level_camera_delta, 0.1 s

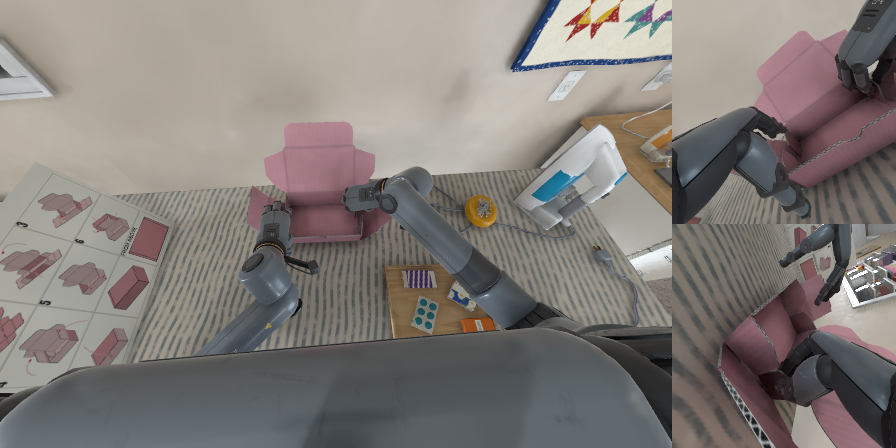R 60 601 421, -2 89 46, -100 0 -4, 0, tips 17 41 122, 24 54 124, 6 53 123, -13 52 120. L -131 565 320, -4 92 38, 10 39 -92, 96, tips 17 13 122, 29 -102 125, 6 -107 125, -18 -107 121. Base. Head -5 59. Camera 1553, 0 86 51, 100 0 0

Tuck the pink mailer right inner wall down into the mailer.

R502512501497500499500t505529486i499481491m500492497r500497499 L501504507498501500500t500500500i501496498m500500500r500500500 B500500500 E500499
